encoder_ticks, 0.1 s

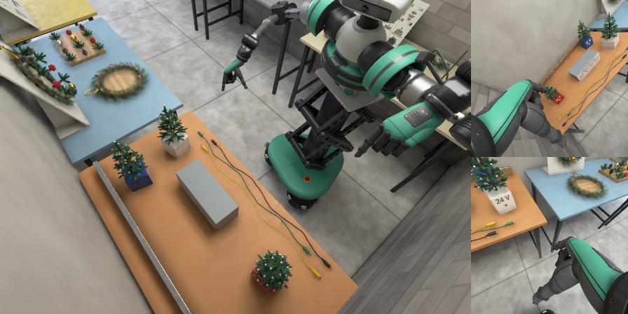R joints 23 64 -27 123 -131 69 -94, 471 -223 891, 2 51 -86, 84 -48 -26, 72, tips 15 -12 123, 16 105 124, 6 44 74, -10 40 66, -22 39 60. L joints 34 97 19 99 98 -98 11, 378 461 1271, 0 0 -100, -100 0 0, 72, tips 15 12 123, 16 -105 124, 6 -44 74, -10 -40 67, -21 -39 59. Torso joints 258. Base. Camera 842 640 1776, -22 -47 -85, -92 38 2
2311,2780,1746,3449,559,2828,973,72,15,-12,123,16,105,124,6,44,74,-10,40,66,-22,39,60,2429,3149,2269,3173,3163,929,2173,72,15,12,123,16,-105,124,6,-44,74,-10,-40,67,-21,-39,59,258,0,0,2048

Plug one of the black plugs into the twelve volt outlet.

2313,2778,1745,3448,559,2829,973,72,15,-12,123,16,106,124,6,44,75,-10,40,66,-21,39,59,2422,3130,2255,3179,3145,938,2195,72,15,12,123,16,-106,124,6,-44,74,-10,-40,66,-21,-39,59,258,0,0,2048
